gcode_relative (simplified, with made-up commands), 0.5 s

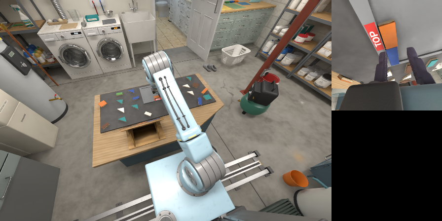R 666 -11 56, 13 -20 -97, 99 0 14, 35. Base. Camera 10 161 744, 57 -19 -80, -32 -95 0

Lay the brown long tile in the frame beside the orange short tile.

G91 G1 X30.3 Y-111.9 Z1.2 A8.4 B5.0 C-2.8 S35.3
